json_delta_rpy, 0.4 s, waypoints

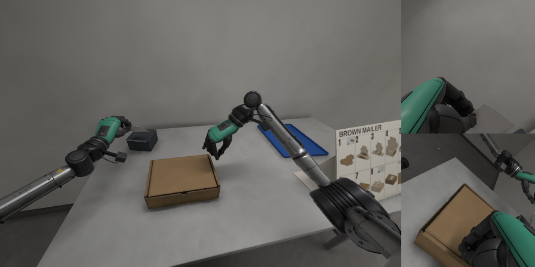R 501 -149 950, 0 0 -100, -8 100 0, 0, tips 14 46 122, 22 50 126, 3 49 124, -12 51 122, -28 88 110. L 685 195 988, 82 -21 -53, -51 13 -85, 0, tips 15 -43 124, 20 -54 125, 4 -53 126, -12 -49 120, -28 -51 109. Base. Head -10 26. Camera 157 -16 1293, 81 -16 -56, -17 -98 3

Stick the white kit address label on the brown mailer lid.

{"right": {"position": {"x": -0.4, "y": -0.2, "z": -0.1}, "thumb": {"thumb_x": 5.0, "thumb_y": 23.4, "thumb_z": -12.4}, "index": {"index_x": -2.5, "index_y": -15.9, "index_z": -7.1}, "middle": {"middle_x": 1.0, "middle_y": -5.9, "middle_z": -3.3}, "ring": {"ring_x": -0.1, "ring_y": 0.4, "ring_z": 0.2}, "little": {"little_x": 0.5, "little_y": 1.1, "little_z": 0.0}}, "left": {"position": {"x": -67.6, "y": -71.8, "z": 11.1}, "rotation": {"roll": -2.8, "pitch": 0.7, "yaw": 6.4}, "thumb": {"thumb_x": 1.8, "thumb_y": -14.9, "thumb_z": -6.5}, "index": {"index_x": -0.4, "index_y": 9.2, "index_z": -3.6}, "middle": {"middle_x": 0.2, "middle_y": 5.0, "middle_z": -2.4}, "ring": {"ring_x": 0.0, "ring_y": 0.2, "ring_z": -0.1}, "little": {"little_x": 0.0, "little_y": -0.7, "little_z": 0.0}}, "base": {"forward": 0.2, "left": 0.2, "turn_left": 0.0}}
